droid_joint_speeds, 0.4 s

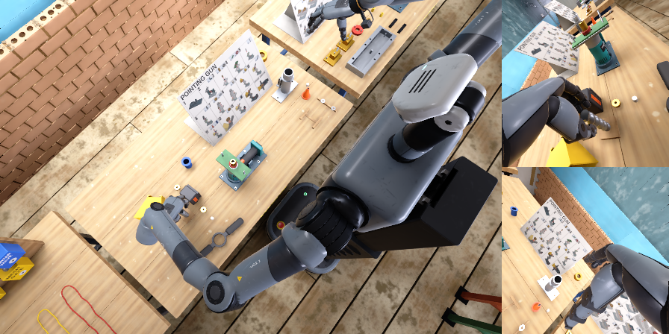R joints 26 134 -59 126 -25 17 128, 430 -371 420, 0 -1 -100, 94 34 0, 96, tips 17 -13 122, 29 106 123, 6 107 125, -18 107 121. L joints 15 64 -35 77 109 -57 -84, 476 410 120, 0 0 -100, -33 94 0, 33, tips 17 -22 124, 26 -72 124, 6 -71 124, -13 -40 67. Torso joints 813. Base. Camera 152 380 1302, 19 -23 -96, -77 -64 0

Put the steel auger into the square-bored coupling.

[0.00, 0.00, 0.00, 0.00, 0.00, 0.00, 0.00, 0.00, 0.000, 0.000, 0.000, 0.000, 0.000, 0.000, 0.000, 0.000, 0.000, 0.000, 0.000, 0.000, 0.00, 0.00, 0.00, 0.00, 0.00, 0.00, 0.00, 0.80, 0.000, -0.010, 0.000, -0.001, 0.006, 0.000, 0.000, 0.013, 0.000, 0.000, 0.000, 0.000, 0.000, 0.000, 0.000, 0.000]
